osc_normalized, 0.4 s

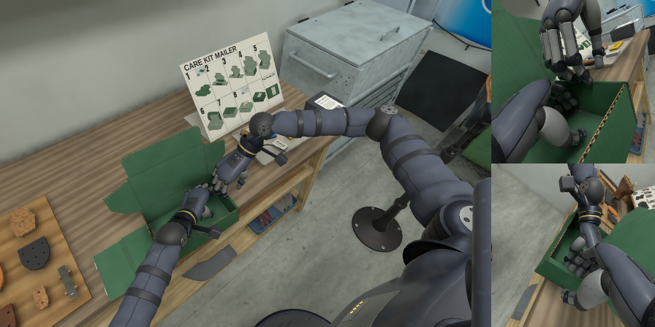R 529 -113 915, 1 1 -100, 11 99 1, 31, tips 15 23 124, 21 71 125, 4 68 123, -12 71 122, -27 74 109. L 566 -63 849, 7 -49 -87, -63 65 -42, 43, tips 15 -19 124, 21 -76 126, 4 -77 125, -12 -78 121, -28 -79 109. Base. Camera 205 178 1578, 44 -46 -78, -69 -72 4

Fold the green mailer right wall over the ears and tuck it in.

[-0.004, 0.000, -0.029, 0.000, 0.000, 0.000, 0.30, 0.000, 0.000, 0.000, 0.000, 0.000, 0.000, 0.002, 0.010, 0.009, 0.000, 0.000, 0.000, 0.000, 0.000, 0.000, 0.000, 0.000, 0.000, 0.000, 0.000, 0.000, -0.36, -0.003, 0.011, -0.006, 0.000, 0.000, 0.000, 0.000, 0.000, 0.000, 0.000, 0.000, 0.000, 0.000, 0.000, 0.000, 0.000, 0.000, 0.000]
